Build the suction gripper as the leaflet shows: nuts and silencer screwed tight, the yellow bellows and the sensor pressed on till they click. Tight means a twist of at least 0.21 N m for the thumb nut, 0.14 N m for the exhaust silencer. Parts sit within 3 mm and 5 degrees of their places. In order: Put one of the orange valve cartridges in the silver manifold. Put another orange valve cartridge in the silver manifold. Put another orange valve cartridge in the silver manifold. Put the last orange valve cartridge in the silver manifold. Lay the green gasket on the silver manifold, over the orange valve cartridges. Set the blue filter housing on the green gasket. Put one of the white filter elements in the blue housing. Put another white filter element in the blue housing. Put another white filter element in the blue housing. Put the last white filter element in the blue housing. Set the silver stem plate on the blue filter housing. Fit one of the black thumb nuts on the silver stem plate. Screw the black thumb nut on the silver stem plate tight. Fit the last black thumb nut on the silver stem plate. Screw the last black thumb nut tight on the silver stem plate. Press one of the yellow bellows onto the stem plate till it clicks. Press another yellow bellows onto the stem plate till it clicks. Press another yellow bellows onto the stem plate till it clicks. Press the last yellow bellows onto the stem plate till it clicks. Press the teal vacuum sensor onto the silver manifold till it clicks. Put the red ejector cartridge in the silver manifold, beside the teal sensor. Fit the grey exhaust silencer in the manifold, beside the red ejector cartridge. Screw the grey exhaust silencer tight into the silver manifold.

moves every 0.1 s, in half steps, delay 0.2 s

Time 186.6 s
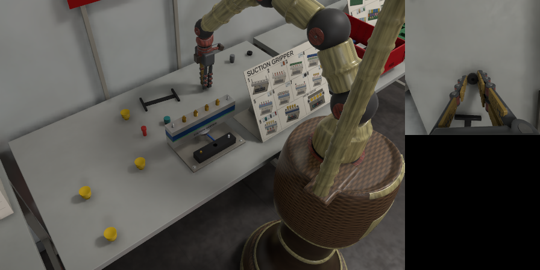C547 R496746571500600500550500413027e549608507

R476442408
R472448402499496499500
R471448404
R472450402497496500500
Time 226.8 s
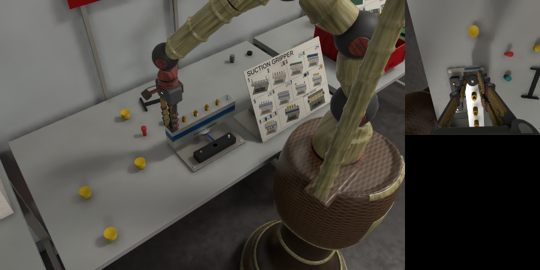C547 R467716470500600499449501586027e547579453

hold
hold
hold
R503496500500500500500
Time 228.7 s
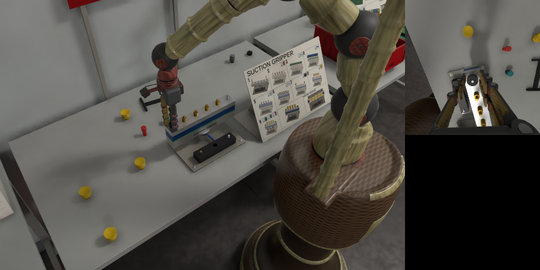C547 R467715470500600499457501590044e547580453

hold
R506492500
R509484502
R509464505
R512448514
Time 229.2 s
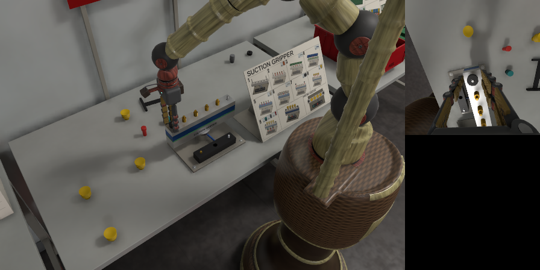C547 R468714471500600499457501590048e548579453

R522446536500496500500
R536458559501494499500
R547474583501490499500
R552488595500488500500
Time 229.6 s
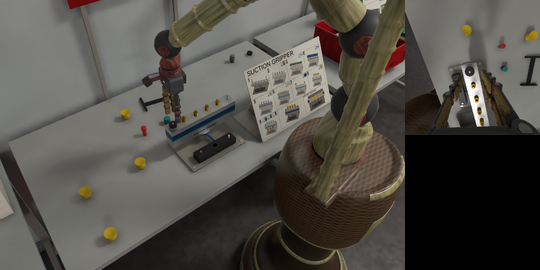C547 R471705477500600500455500589048e554575454

R556498602500488500500
R557502600501488499500
R556506599501488499500
R554512598501488499500
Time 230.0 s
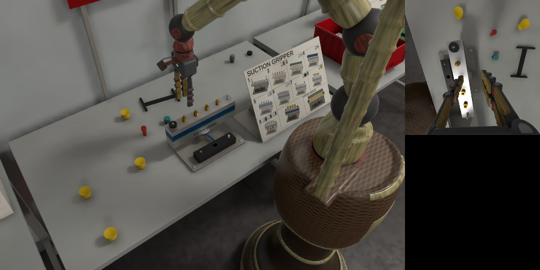C547 R482705498500600499447501585048e559574462

R556518599503488500500
R556520599503488500500
R557520598501490499500
R554520598501490499500
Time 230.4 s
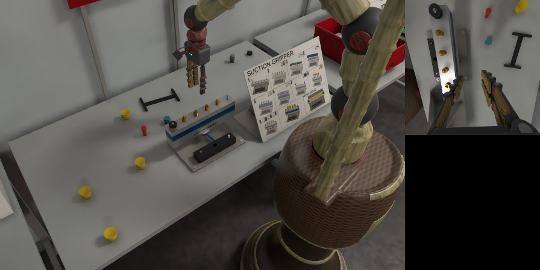C547 R492708518500600499440501580048e561575471

R554520598503488500500
R556520599503488500500
R556518599503488500500
R554520598501488499500
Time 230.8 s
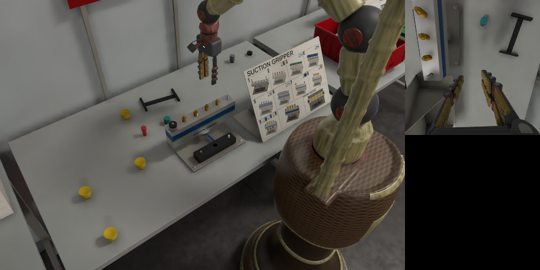C547 R503713539500600499434501575048e563579481

R554520598503488500500
R554520598503488500500
R554518598503488500500
R554520598501488499500
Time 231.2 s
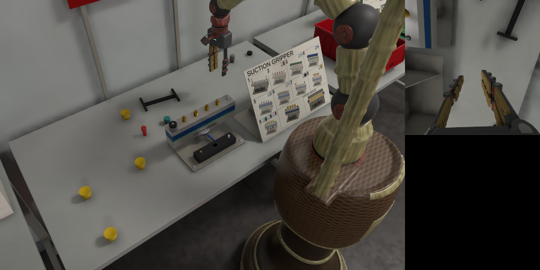C547 R514718559500600499428501569048e565585493

R554520598501488499500
R554520598503488500500
R554518598503490500500
R553520596503490500500
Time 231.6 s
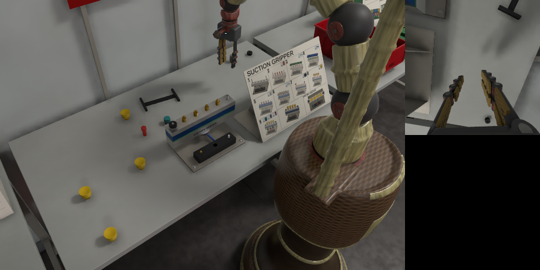C547 R524722580500600499422501563048e568592506

R553520596501488501500
R553520596503488500500
R554520595503488500500
R552520595503488500500
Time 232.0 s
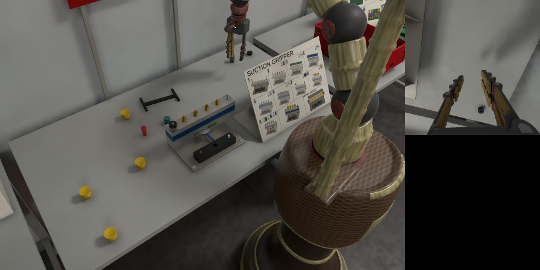C547 R535727600500600499417500556048e572602519

R552518595501488499500
R552518595501490499500
R553518594503490500500
R550520591503488500500
